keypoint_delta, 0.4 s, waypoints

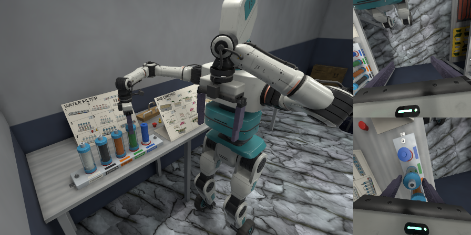R -270 543 880, 0 100 -1, 31 -1 -95, 71. L 125 330 523, 0 100 0, 66 0 -75, 128. Base. Camera 1516, -1 48 88, 100 2 0

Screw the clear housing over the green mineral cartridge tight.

R500501500452500464549501538 L500500500 B500500500
